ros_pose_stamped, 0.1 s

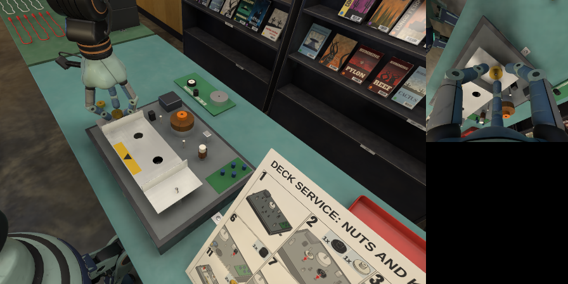R 280 177 911, 0 0 -100, 99 12 0, 35, tips 0 -25 146, 22 13 147, -22 13 147. Base. Camera 138 -286 1295, 49 45 -75, 72 -69 6
pose: {position: {x: 0.2800, y: 0.1769, z: 0.9114}, orientation: {x: -0.663, y: -0.749, z: 0.000, w: 0.002}}
gripper: {position: 0.0346}
thumb: {thumb_x: 0.0000, thumb_y: -0.0252, thumb_z: 0.1464}
index: {index_x: 0.0218, index_y: 0.0129, index_z: 0.1469}
middle: {middle_x: -0.0217, middle_y: 0.0130, middle_z: 0.1467}
base: {forward: 0.0000, left: 0.0000, turn_left: 0.000}

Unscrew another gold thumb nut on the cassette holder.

pose: {position: {x: 0.2800, y: 0.1767, z: 0.9097}, orientation: {x: -0.663, y: -0.749, z: 0.000, w: 0.002}}
gripper: {position: 0.0342}
thumb: {thumb_x: 0.0000, thumb_y: -0.0251, thumb_z: 0.1463}
index: {index_x: 0.0227, index_y: 0.0132, index_z: 0.1470}
middle: {middle_x: -0.0217, middle_y: 0.0120, middle_z: 0.1467}
